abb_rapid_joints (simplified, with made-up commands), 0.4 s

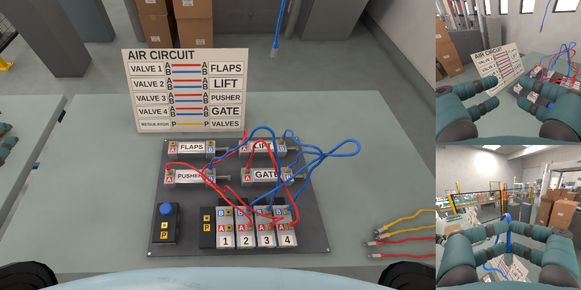R joints 104 42 -33 78 101 -70 85, 516 -171 1619, 60 80 -6, 80 -60 1, 0, tips 19 -7 109, 19 8 109, -19 10 107, -19 -10 108. L joints 2 135 -61 114 51 73 124, 373 401 1165, 67 -71 -21, -73 -68 1, 26, tips 19 21 109, 19 -21 109, -19 -21 109, -19 21 109. Torso joints 791. Base. Head 0 57. Camera 122 1 1478, 54 0 -84, 0 -100 0
T_ROB_R: MoveAbsJ [103.6,41.8,-32.8,78.4,100.8,-70.4,84.7], v10, fine, tool0;
T_ROB_R: g_MoveTo 0.0;
T_ROB_R: Set_thumb [18.6,-6.6,108.7];
T_ROB_R: Set_index [18.6,8.2,108.9];
T_ROB_R: Set_middle [-18.6,10.2,107.4];
T_ROB_R: Set_ring [-18.6,-10.3,107.6];
T_ROB_L: MoveAbsJ [1.8,134.9,-61.3,114.0,51.0,73.2,123.8], v10, fine, tool0;
T_ROB_L: g_MoveTo 26.4;
T_ROB_L: Set_thumb [18.6,21.1,109.2];
T_ROB_L: Set_index [18.6,-21.5,109.2];
T_ROB_L: Set_middle [-18.6,-21.2,108.7];
T_ROB_L: Set_ring [-18.6,21.2,109.0];
Set_torso [791.4];
Set_base [0.0,0.0,0.0];
Set_head [0.0,57.1];

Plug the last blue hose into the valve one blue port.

T_ROB_R: MoveAbsJ [103.6,41.8,-32.8,78.5,100.8,-70.4,84.8], v10, fine, tool0;
T_ROB_R: Set_thumb [18.6,2.5,101.1];
T_ROB_R: Set_index [18.6,-5.6,97.9];
T_ROB_R: Set_middle [-18.6,-1.6,98.7];
T_ROB_R: Set_ring [-18.6,1.9,98.6];
T_ROB_L: MoveAbsJ [1.8,134.8,-61.4,114.0,51.0,73.3,123.8], v10, fine, tool0;
T_ROB_L: g_MoveTo 26.6;
T_ROB_L: Set_thumb [18.6,21.7,109.2];
T_ROB_L: Set_index [18.6,-22.4,108.9];
T_ROB_L: Set_middle [-18.6,-21.0,108.7];
T_ROB_L: Set_ring [-18.6,21.6,109.0];
Set_base [-1.4,2.2,0.0];
Set_head [-0.1,57.0];
